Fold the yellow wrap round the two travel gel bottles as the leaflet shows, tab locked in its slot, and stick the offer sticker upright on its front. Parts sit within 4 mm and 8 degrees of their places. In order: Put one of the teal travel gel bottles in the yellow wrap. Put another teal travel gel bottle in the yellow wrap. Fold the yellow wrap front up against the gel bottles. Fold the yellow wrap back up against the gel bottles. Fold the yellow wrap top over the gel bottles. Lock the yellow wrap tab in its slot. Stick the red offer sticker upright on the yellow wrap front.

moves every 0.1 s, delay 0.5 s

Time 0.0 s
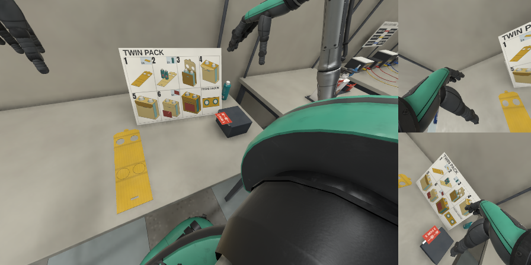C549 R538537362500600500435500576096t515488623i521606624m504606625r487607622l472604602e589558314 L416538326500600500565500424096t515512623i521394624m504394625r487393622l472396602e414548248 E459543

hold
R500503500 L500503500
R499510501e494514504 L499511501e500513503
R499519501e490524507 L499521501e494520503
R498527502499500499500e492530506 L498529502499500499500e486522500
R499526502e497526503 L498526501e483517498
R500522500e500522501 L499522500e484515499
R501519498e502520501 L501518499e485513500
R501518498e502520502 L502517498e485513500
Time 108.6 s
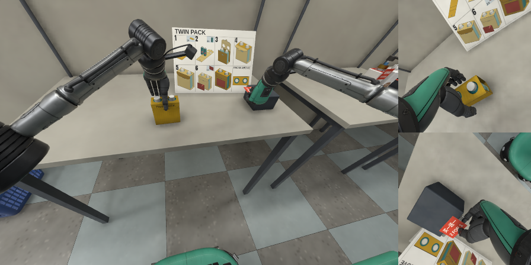C546 R562578386484542589507591458004t515533624i516561625m506543574r490540566l479539560e606537282 L470574357503599487524486404070t515494625i521409626m504409625r488408622l472406607e421549278 E488532

Rt500505500i501495500 Lt500491500i500511500m500512500r500512500l500512500
Rt500505500i501495500 Lt499491500i500512500m500505500r500512500l500505500
Rt501505498i501494498 Lt499503500i500505500m500500499r500506500l500505500
Rt501512495i502487494m500500497r500500497l500500498 Lt500497499i500501499m500502499r500501499
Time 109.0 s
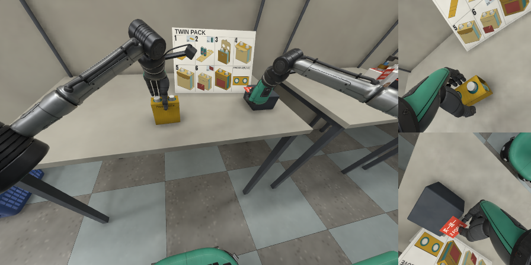C546 R562578386484542589507591458000t515537624i516557626m506543574r490540566l479539560e606537282 L470574357503599487524486404065t515493625i521412626m504414625r488412622l472410609e421549278 E488532

Rt502519491i503481491l501500497 Lt500487498i500503499m500504499r500502499
Rm500500497r500500497 Lt501478496i500507498m500506499
R501499499500500501500t503519492m500500497r500500497l501501497 Li500509499r500502500
R502497500499501507500t502518493m500500497r500500497 Lt501478496i500511498m500508498l501502500
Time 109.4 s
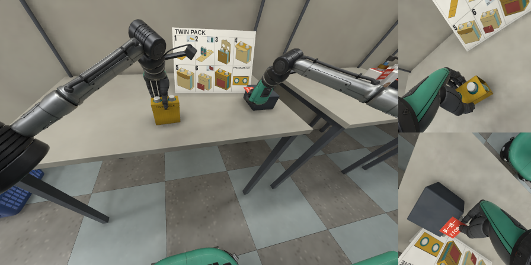C546 R562578386484542589507591458000t515540625i517554626m506543574r490540566l479539560e606537282 L470574357503599487524487404048t516487625i521425626m504424626r488425622l472424609e421549278 E488532

R503494501497501514500i501482492m500500497r500500497l500500498 Lt500479496m500509498
R504490502497500517500m500500497r500500497l500500498
R505488503497500518500t503517493m500500497l500500498 Lr500503499l500501500
R506487504498500518500
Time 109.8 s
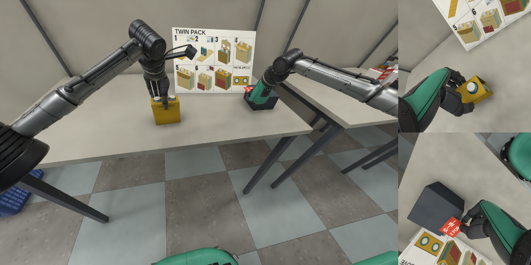C546 R561578386484542589507591458000t515542623i519552625m506543571r490540563l479539557e606537282 L470574357503599487524486404046t516485624i521424625m504424625r487425622l472427609e421549278 E488532

R507484505498500517500t504516493i503480491m500500497r500501498l500501498
R508481507499500513500
R507479509500500508500e496494505
R505476508501500504500m500501499r499501499l500501499
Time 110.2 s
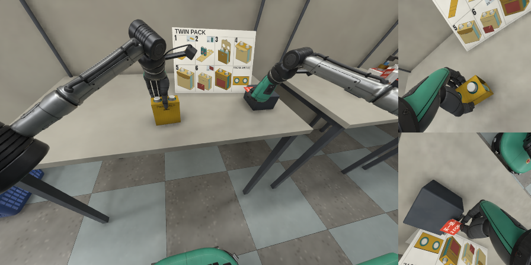C546 R562576387476542587490588454000t514543624i517553626m506543567r490540559l479540554e607538281 L470574357503599487524487404045t516485624i521425625m504425625r487425622l472428609e421549278 E488532

R504478504
R501478502
R499481500r500502499
R500489499
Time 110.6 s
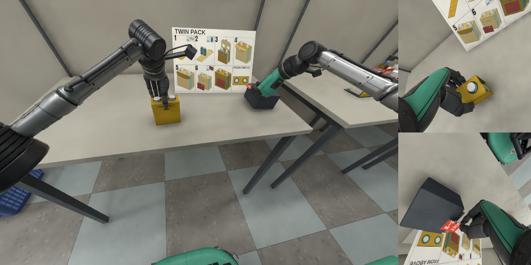C546 R563570389467539586471583451000t515544623i516553625m506544564r490541557l478541552e608539281 L470574357503599487524487404045t516485624i521425625m504425625r487426621l472428609e421549278 E488532

hold
Lt498479496r501502500l500501500
hold
hold
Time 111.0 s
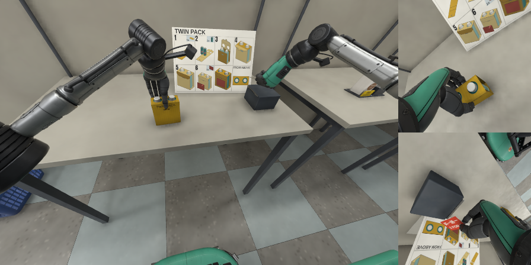C546 R565561391466538586470582451000t515543623i516553625m506545563r490542556l478542551e606536282 L470574357503599487524486404045t516485624i521425625m504425625r487426621l472428609e421549278 E488532

hold
L500498500
L500498499
hold
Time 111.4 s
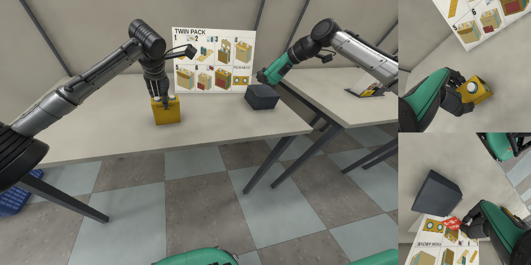C546 R565559390466538586470582451000t515543623i516553625m506545563r490543556l478542551e606535283 L470574357503599487524486404045t516485624i521425625m504425625r488425622l472428609e421549278 E488532

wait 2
R501496495497507502500
R503493491494515504500
R504492488493518505500
R503492488493517505500
R504492489493517505500
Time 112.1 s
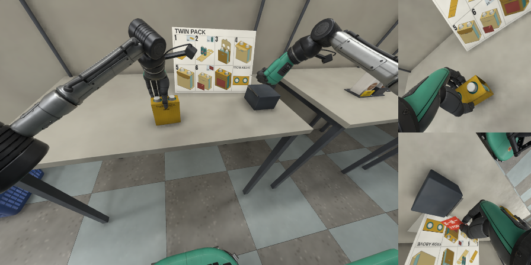C546 R565559390466538586470582452000t515543623i516553625m506545563r490543556l478542551e606535282 L470574357503599487524486404045t516485624i521425625m504425625r488425622l472428609e421549278 E488532

R504492489493517505500
R503492488493517505500
R501492488494518506500e504494495
R499493489495518506500e504494494
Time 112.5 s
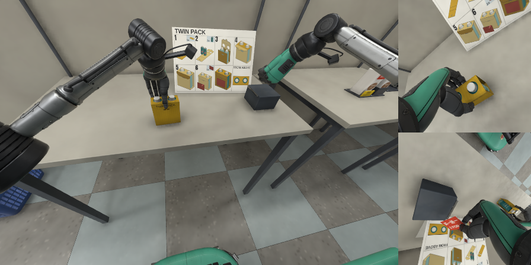C546 R567557387482544588456576453000t515543623i516553625m506545563r490543556l478542551e608534281 L470574357503599487524486404045t516485624i521425625m504425625r488425622l472428609e421549278 E488532

R498495489495517507500
R495497489496517507500
R493499490496517507500
R489499491496517508500
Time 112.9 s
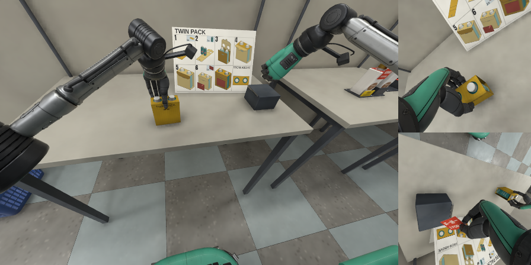C546 R569554382500552585439568459000t515543623i516553625m506545563r490543556l478542551e609533279 L470574357503599487524486404045t516485624i521425625m504425625r488425622l472428609e421549278 E488532

R486499491496517509500
R484500491496517509500
R483502491497516510500
R482503491497516510500
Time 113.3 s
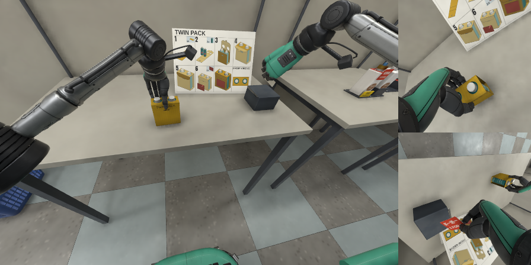C546 R568553378516558580424559473000t515543623i516553625m506545563r490543556l478542551e611532277 L470574357503599487524486404045t516485624i521425625m504425625r488425622l472428609e421550278 E488532

R481503491497516510500
R480502491497516510500
R480502491497516511500 Lt497479497m501509498r500502500l501502500
R480502492497515512500
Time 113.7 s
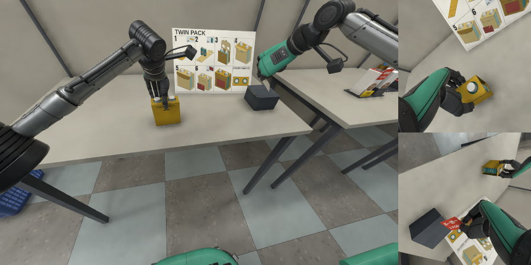C546 R563554374527566570412547490000t515543623i516553625m506545563r490543556l478542551e611532277 L470574357503599487524486404045t516485624i521425625m504425625r488425622l472428609e421550278 E488532

R480503492498515512500e500498500
R480503491498515512500
R481502491498514513500 L500497500
R480503491498514513500 L500493500500498500500
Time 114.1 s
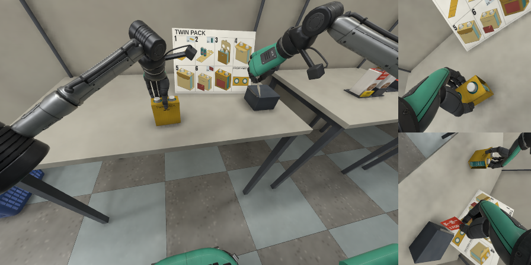C546 R555556370532573560406533510000t515543623i516553625m506545563r490543556l478542551e610532277 L470574357503599487524486404045t516485624i521425625m504425625r488425622l472428609e421549278 E488532

R480504491497514513500 L501488499500496500500t499479496m501508498r500503499l500501500
R480503491497514513500 L500485500500495500500
R481503491498513514500 L499483502500494500500
R481503491498512515500 L498484505500493500500
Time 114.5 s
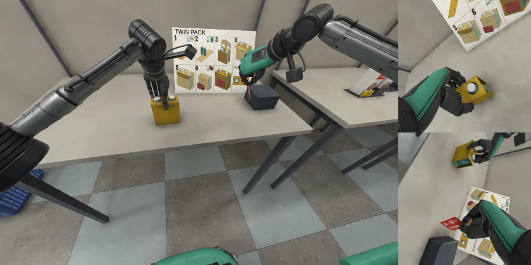C546 R546557366531581550406517530000t515543623i516553625m506545563r490543556l478542551e610531278 L470574357503599487524486404045t515485625i521425625m504425625r488425622l472428609e421549278 E488532

R481503491497512515500 L498485508500493500500
R481503491497512515500 L498488511500494500500
R480503490497512515500 L498489513500494500500
R481504490497512515500 L498491514500494500500t500479496i499509499r500502500
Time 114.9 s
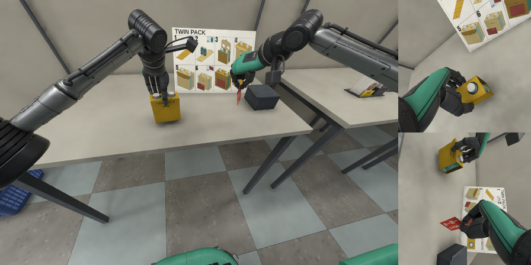C546 R538559362524588541413501549000t515543623i516553625m506545563r490543556l478542551e610532278 L470570357504599487529486405045t515485625i521425625m505425625r488425622l472427609e422547279 E488532

R481503490497512515500t503515494i504480491 L498491514501493500500
R482504491497511515500e500501500 L497491514501493500500
R482504491497511516500 L497491514501494500500
R482504490496510516500 L497492513500495500500e517483502
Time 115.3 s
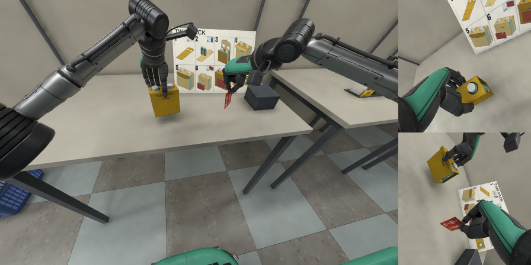C546 R529561358511593535424485564000t515543623i516553625m506545563r490543556l478542551e610534278 L469564361505599487538486409045t515485625i521425625m505425625r488425622l472427609e427543280 E488532

R482504489496510516500 L498493512500495501500e516482500
R482504490496510517500 L498494507
R482504490496509517500 L499497502501498500500
R482504491496509516500
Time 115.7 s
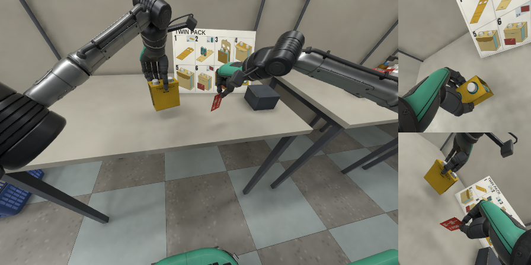C546 R520563354496595530441474576000t515543624i516552625m506545563r490543556l478542551e610535278 L468561368507599488547486413045t515485625i520425626m505425625r488425622l472427609e433538282 E488532

R482504491496509516500
R483505491496509517500
R484505492496508517500
R484505493496508518500
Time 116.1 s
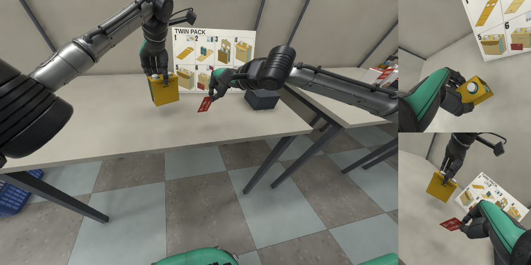C546 R512564350476594526460466585000t515543624i516552625m506545563r490543556l478542551e609537279 L467559372507599488552486416045t515485625i520425626m505425625r488425622l472427609e440531283 E488532

R485505495495507518500e497508502
R486506497495507517500
R487506499495507517500
R488506501495507518500
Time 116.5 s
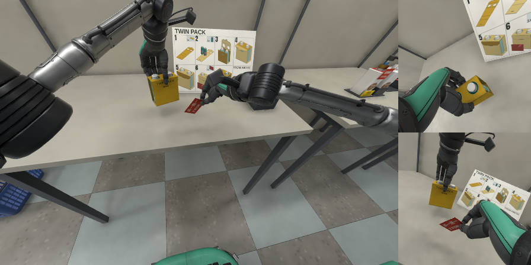C546 R504566346458587525480464591000t515543624i517552625m506545563r490543556l478542551e608541280 L467559372507599488553486416045t515485625i520425626m505425625r488425622l472427609e440531283 E488532

R490507503495507518500
R491507505495507517500
R491508507495506517500
R492507509495505518500 Lt501479496i500510498m500509497
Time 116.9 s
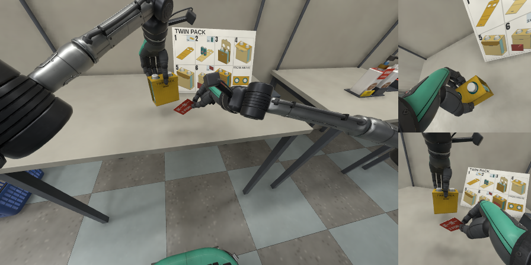C546 R497568345440576525499468595000t515543624i517552625m506545563r490543556l478542551e607545281 L467559372507599488553486416045t515485625i520425626m505425625r488425622l472427609e440531283 E488532

R493508509495505518500
R494508509495505518500e493517499
R493508510495505518500e492518499
R493507510495505518500e490520498
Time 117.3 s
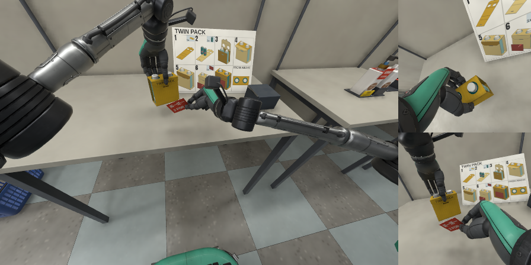C546 R492571347424560526516478596000t515543624i517552625m506545563r490543556l478542551e605552281 L467559372507599488553486416045t515485625i520425626m505425625r488425622l472427609e440531283 E488532

R494507508495505517500e490522497
R496504505497503511500
R499502502
hold
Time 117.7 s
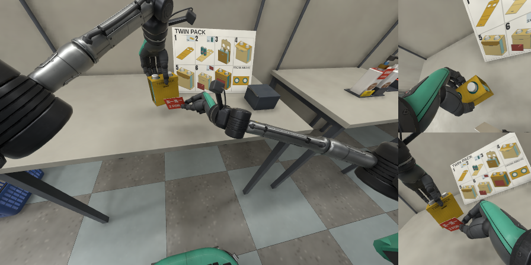C546 R488573351413541528527491596000t515543624i517552625m506545563r490543556l478542551e602560281 L467559372507599488553486416045t516485625i521425625m504425625r488426622l472428609e440531283 E488532

hold
hold
hold
R495499505495503500500 Lt499479496
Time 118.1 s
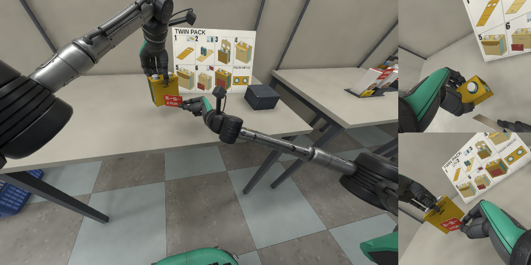C546 R486575354408525531532502595000t515543624i517552625m506545563r490543556l478542551e598568280 L467559372507599488552486416045t516485625i521425625m504425625r488426622l472428609e440531283 E488532

R491499510491505500500
R489499512492505500500
R491499512495503499500
R493499510
R494500509
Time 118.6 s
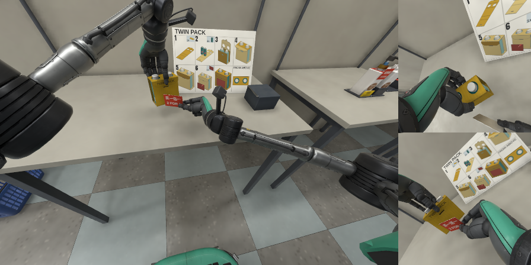C546 R486575354408525531532502595000t515543624i517552625m506545563r490543556l478542551e598568280 L467559372507599488553486416045t516485625i521425625m504425625r488426622l472428609e440531283 E488532

R495501510
R494500510e492498506
R495499508e493497506
R495499506
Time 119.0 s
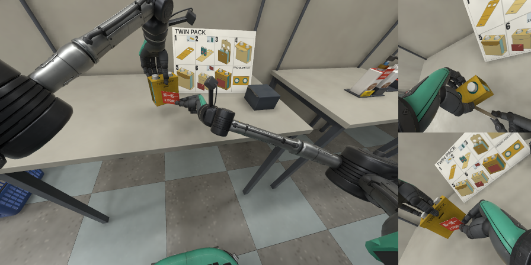C546 R482575359410528534538512592000t515543624i517552625m506545563r490543556l478542551e592568285 L467559372507599488553486416045t516485625i521425625m504425625r488426622l472428609e440531283 E488532

R496500505
R497499505
hold
hold
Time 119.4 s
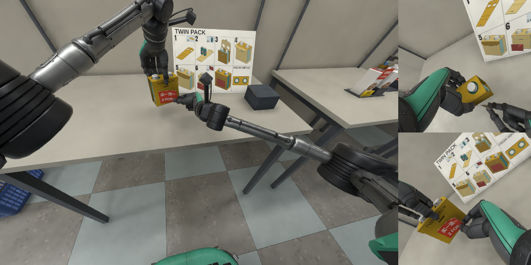C546 R479576364410529534538512592000t515543624i517552625m506545563r490543556l478542551e588568288 L467559372507599488553486416045t516485625i521425625m504426625r488426622l472428609e440531283 E488532

R500499498
R501499496t502512495i503485493
R502499495t501504499i501495498 Lt498480496i501510498m500509497
R503499495t500499500i499500500
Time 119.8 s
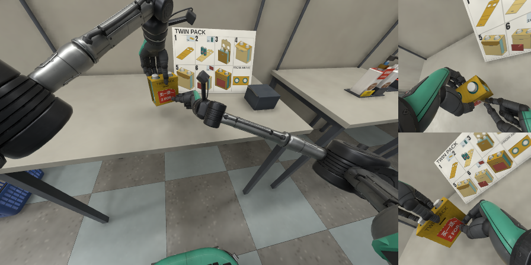C546 R478576366410529534538512592000t515543624i517552625m506545563r490543556l478542551e586567289 L467559372507599488553486416045t516485625i521425625m504425625r488426622l472428609e440531283 E488532

R503499496i499501500
R505499498t500498500i499502500
R508500499t500498500i500502500
R511500501t500495500i499505500m500500502r500499501l500499501
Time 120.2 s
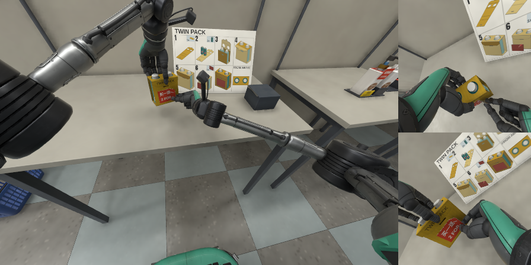C546 R478576366410529534538512592000t515543624i517552625m506545563r490543556l478542551e587568289 L467559372507599489553486416045t516485625i521425625m504425625r488426622l472428609e440531283 E488532

R514500503t500494500i499507500m500498504r500499502
R514499504i499507500m500499507r500498506l501498505
R509499502i499505500m500500504r500499504l501499503
Rm500500502r500498506l501499506
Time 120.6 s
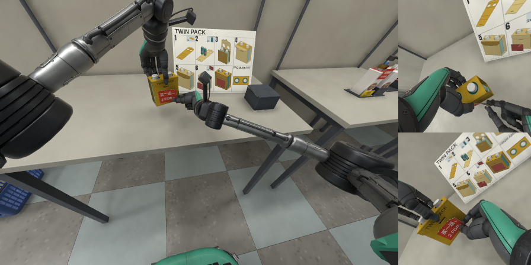C546 R479576364410529534538512592000t515541624i517554625m506545563r490543556l478542551e588568288 L467559372507599488552486416045t515485625i522426625m504426625r488426622l472428609e440531283 E488532

R500500500m500500502r500499505 Lt500479496i499509499m500508498r501503499l500501500
Rl500499504
Ri500499500m500500502r500500502
Rm500500502r500500501 Lr500502500
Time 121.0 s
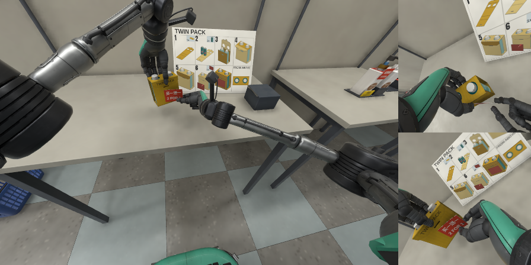C546 R485576366410529534538512592001t515535624i516560625m506543567r490542558l478540553e592566286 L467559372507599488553486416045t515485625i522426625m504426625r488426622l472428609e440531283 E488532

Ri500498500m500500502
Ri500498500m500500502
Rm500500502
hold
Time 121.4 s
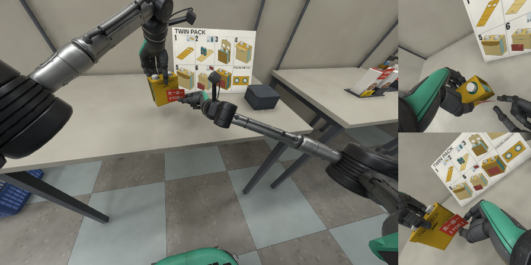C546 R486576366410529534538512592004t515534624i515562625m507543571r490540565l479539559e592566286 L467559372507599488553486416045t515485624i521425626m504425625r488426622l472428609e440531283 E488532

Ri500499500
R500499498t500503500i500501500
R501498497i500501500
R502498497t500504500
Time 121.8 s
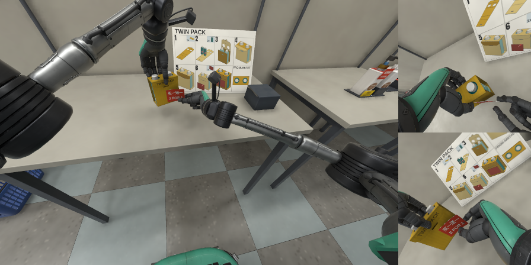C546 R485576366410529534538512592003t515534624i515561625m507543573r490540566l478539560e592566286 L467559372507599488553486416045t515485624i521425626m504425625r488425622l472428609e440531283 E488532

Rt500503500e502496500
R503499497t500503500
R506498492500500499500t500503500
R506499487t500503500
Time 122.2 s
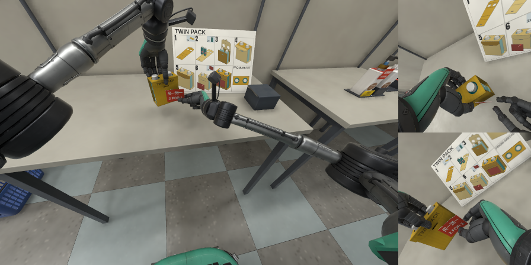C546 R485576366410529534538512592002t515535624i516560625m507543574r490540566l478539560e592566286 L467559372507599488553486416045t515485624i521425626m504425625r488425622l472428609e440531283 E488532

R504497484500500498500t500503500
R499496483500500497500t500500499i500498500
R493496483500500497500t501505498i501492498m500500498r500500499l501501499
R492497487t501512495i502486495m500500497r500500497l501500497
